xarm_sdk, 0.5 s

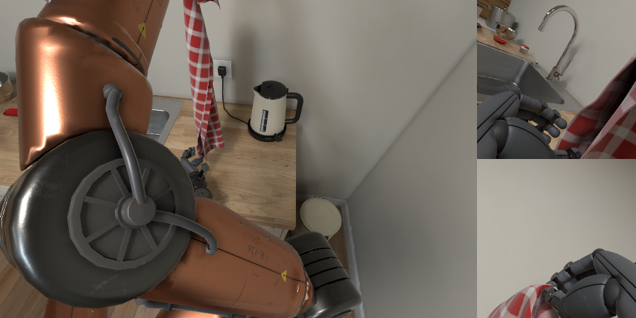R 540 -304 682, 75 -30 -59, 20 -74 64, 0, tips 16 42 101, 17 52 106, 4 46 103, -11 45 102. L 556 -232 115, 54 -82 -17, -84 -55 0, 25, tips 13 -21 105, 18 -58 105, 4 -58 105, -10 -59 102. Head -36 52. Camera 41 -44 749, 50 -36 -79, -59 -81 0
right.set_servo_cartesian([539.6, -303.6, 682.1, 132.5, -29.7, 43.6])
right.set_gripper_position(0)
right.move_thumb(15.7, 41.9, 101.1)
right.move_index(16.6, 52.3, 105.6)
right.move_middle(4.0, 45.6, 103.1)
right.move_ring(-10.9, 44.8, 101.9)
left.set_servo_cartesian([556.4, -232.0, 115.1, -178.9, -79.9, -57.9])
left.set_gripper_position(259)
left.move_thumb(12.9, -20.8, 104.6)
left.move_index(17.5, -58.1, 105.2)
left.move_middle(3.5, -57.8, 105.1)
left.move_ring(-10.4, -58.7, 102.3)
head.move(-35.9, 52.1)

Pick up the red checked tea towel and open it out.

right.set_servo_cartesian([539.4, -303.5, 682.3, 132.5, -29.7, 43.6])
right.move_thumb(18.3, 68.4, 81.7)
right.move_index(16.1, 28.9, 94.7)
right.move_middle(3.6, 38.4, 99.0)
right.move_ring(-10.9, 44.7, 101.9)
left.set_servo_cartesian([552.9, -235.0, 115.4, -179.0, -79.9, -57.7])
left.set_gripper_position(71)
left.move_thumb(13.0, -30.5, 104.6)
left.move_index(17.5, -50.2, 105.2)
left.move_middle(3.6, -48.2, 105.1)
left.move_ring(-10.4, -48.7, 102.3)
